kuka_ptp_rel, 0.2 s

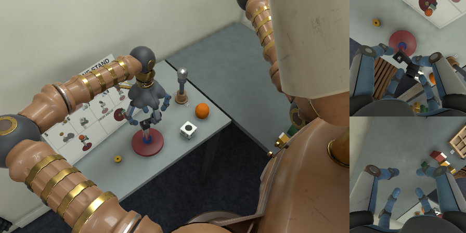R joints 30 100 87 117 80 88 -39, 120 -760 268, 0 0 -100, 31 95 0, 70, tips 0 -45 179, 45 0 179, 0 45 179, -45 0 179. L joints 13 98 -99 103 -85 79 74, 574 -112 178, 0 0 -100, 97 -26 0, 36, tips 0 28 177, 62 1 178, 0 -28 178, -62 0 178. Torso joints 304. Camera 103 276 973, 39 -45 -80, -75 -66 0

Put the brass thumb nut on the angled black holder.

R: PTP_REL {A1 -0.08, A2 -0.05, A3 0.03, A4 0.05, A5 0.05, A6 -0.04, A7 0.03}
R: GRIP(70.0)
L: PTP_REL {A1 1.59, A2 1.70, A3 2.23, A4 -0.52, A5 2.16, A6 1.84, A7 1.28}
L: GRIP(84.3)
L: SET_thumb({thumb_x 0.0, thumb_y 16.3, thumb_z 1.8})
L: SET_index({index_x 10.4, index_y -0.6, index_z 1.1})
L: SET_middle({middle_x 0.0, middle_y -13.8, middle_z 1.0})
L: SET_ring({ring_x -10.0, ring_y 0.0, ring_z 1.1})
